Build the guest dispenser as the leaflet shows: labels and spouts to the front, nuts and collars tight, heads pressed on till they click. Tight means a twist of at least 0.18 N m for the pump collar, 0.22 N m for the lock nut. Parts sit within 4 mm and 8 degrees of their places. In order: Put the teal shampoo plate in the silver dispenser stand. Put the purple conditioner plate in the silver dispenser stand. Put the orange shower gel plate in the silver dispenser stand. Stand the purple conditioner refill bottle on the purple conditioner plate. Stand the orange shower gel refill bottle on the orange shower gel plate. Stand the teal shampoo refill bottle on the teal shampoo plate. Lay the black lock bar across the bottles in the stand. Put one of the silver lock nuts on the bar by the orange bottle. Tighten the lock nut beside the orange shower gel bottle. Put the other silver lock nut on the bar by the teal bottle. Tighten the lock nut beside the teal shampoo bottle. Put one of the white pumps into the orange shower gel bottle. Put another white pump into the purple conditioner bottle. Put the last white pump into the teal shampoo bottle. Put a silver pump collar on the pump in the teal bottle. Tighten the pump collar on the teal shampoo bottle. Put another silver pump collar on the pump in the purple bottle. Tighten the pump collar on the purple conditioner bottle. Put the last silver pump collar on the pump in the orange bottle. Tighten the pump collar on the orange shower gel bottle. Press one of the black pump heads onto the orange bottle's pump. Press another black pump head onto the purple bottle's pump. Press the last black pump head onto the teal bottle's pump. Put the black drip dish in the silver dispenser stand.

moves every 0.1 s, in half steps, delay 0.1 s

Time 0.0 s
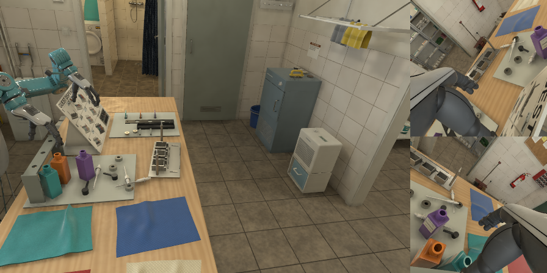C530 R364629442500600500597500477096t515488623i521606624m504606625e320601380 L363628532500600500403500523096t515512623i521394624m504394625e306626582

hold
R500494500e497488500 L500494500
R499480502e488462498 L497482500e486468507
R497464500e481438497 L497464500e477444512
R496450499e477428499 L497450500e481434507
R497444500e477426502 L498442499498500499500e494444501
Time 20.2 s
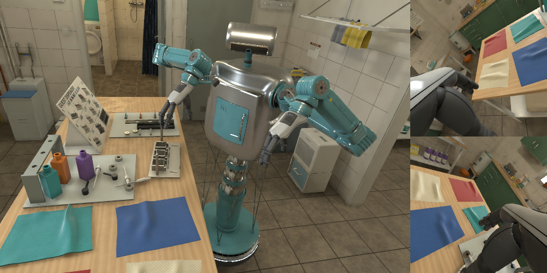C530 R481604452500600500430500429096t515488623i521606624m504606625e459565529 L558603406500600500570500571096t515512623i521394624m504394625e633598428

B489458518
B490462516
B491466514
B492472512
B494477510
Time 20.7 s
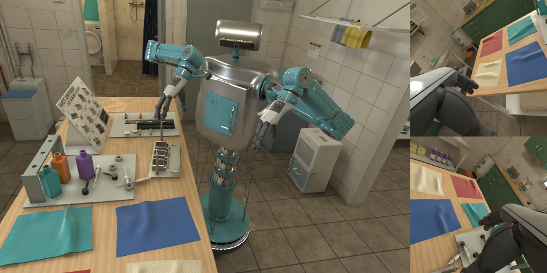C530 R476604466500600500434500425096t515488623i521606624m504606625e448565542 L555603425500600500565500576096t515512623i521394624m504394625e628598453

B496482508
B497488505
B498494503
hold
hold
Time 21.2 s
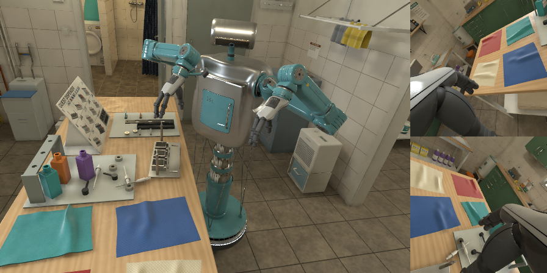C530 R474604471500600500436500423096t515488623i521606624m504606625e444565547 L554603431500600500564500577096t515512623i521394624m504394625e626598463

hold
hold
hold
hold
hold
B499503499
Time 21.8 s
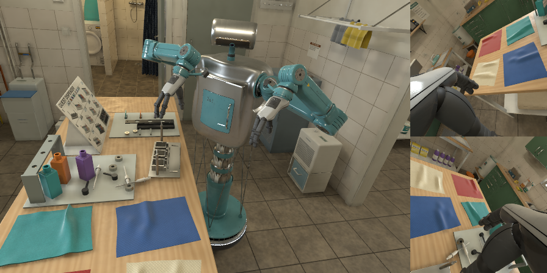C530 R474604471500600500436500423096t515488623i521606624m504606625e444565547 L554603431500600500564500577096t515512623i521394624m504394625e626598463

B495512495
B489526489
B484539484
B481548481
B480551480
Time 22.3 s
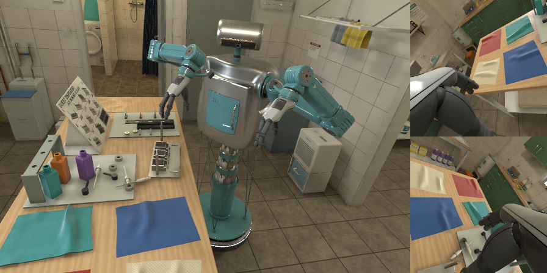C530 R481604470500600500434500425096t515488623i521606624m504606625e454565546 L560603428501600500566500575096t515512623i521394624m504394625e633598457

B481550480
B483544482
B486534485
B491521491
hold
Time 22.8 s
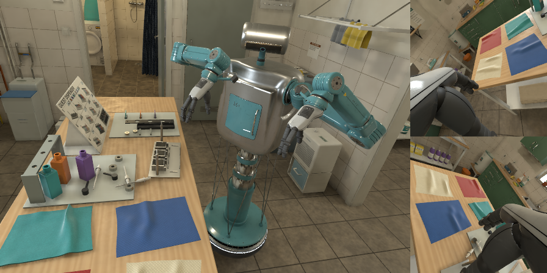C530 R501604465500600500429500430096t515488623i521606624m504606625e478565544 L577603417500600500571500570096t515512623i521394624m504394625e651598442

hold
hold
hold
hold
hold
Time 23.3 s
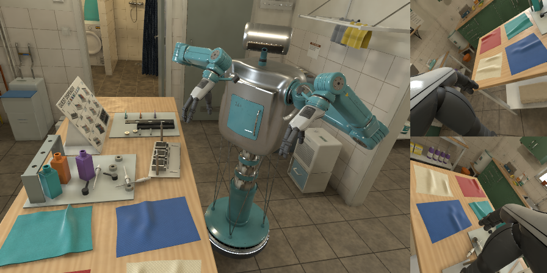C530 R501604465500600500428500430096t515488623i521606624m504606625e480565544 L577603417500600500572500570096t515512623i521394624m504394625e652598441

hold
hold
hold
hold
R500502500500500497500
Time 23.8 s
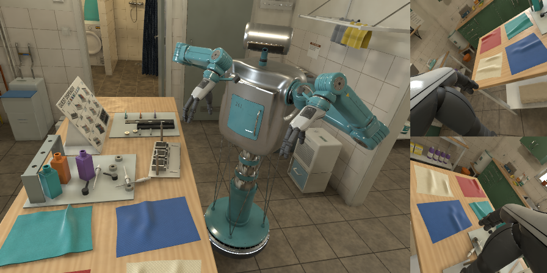C530 R502604465500600500428500430096t515488623i521606624m504606625e480565544 L577603417500600500572500570096t515512623i521394624m504394625e652598441

R500508503501502490500
R503514505500504482500e487510510
R507520511499506473500e482510516
R510526513500508463500e475516521
R513528516500512453500e468526526
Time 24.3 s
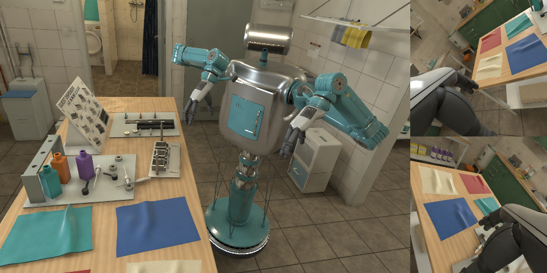C530 R503606466512599500427509432096t515488623i521606624m504606625e477567545 L577603417500600500572500570096t515512623i521394624m504394625e652599441

R516528518501516443500e464532530
R518526523500520435500e461538538
R518516523501526428500e457542548
R516506524503532419500e458546553
R511494525504536412500e459548562
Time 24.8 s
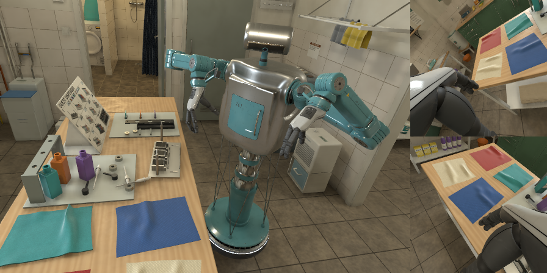C530 R509612471561579494432548444096t515488623i521606624m504606625e468576554 L577603417500600500572500570096t515512623i521394624m504394625e652598441

R501482524506542406500e461552569
R485470521509550398500e464554577
R465462520513556394500e469556584
R439454520516560391500e475554592
R413456523518564388500e483552598
